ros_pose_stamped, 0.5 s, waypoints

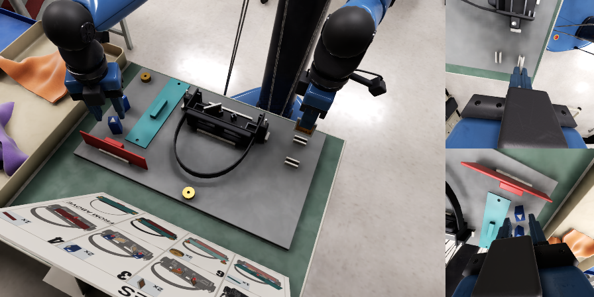R 613 -134 82, 0 0 -100, 67 -74 0, 38. L 393 237 98, 3 0 -100, -99 -15 -4, 4. Base. Camera 825 291 632, -44 -27 -86, -56 83 3
right_pose: {position: {x: 0.6134, y: -0.1340, z: 0.0824}, orientation: {x: 0.933, y: 0.359, z: 0.000, w: 0.001}}
right_gripper: {position: 0.0379}
left_pose: {position: {x: 0.3932, y: 0.2370, z: 0.0976}, orientation: {x: -0.760, y: 0.650, z: -0.012, w: 0.013}}
left_gripper: {position: 0.0037}
base: {forward: 0.0000, left: 0.0000, turn_left: 0.000}

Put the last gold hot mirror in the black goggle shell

right_pose: {position: {x: 0.6133, y: -0.1341, z: 0.0825}, orientation: {x: 0.933, y: 0.359, z: 0.000, w: 0.001}}
left_pose: {position: {x: 0.4133, y: 0.1818, z: 0.1385}, orientation: {x: -0.656, y: 0.752, z: -0.045, w: 0.043}}
left_gripper: {position: 0.0000}
base: {forward: 0.0001, left: 0.0000, turn_left: 0.000}
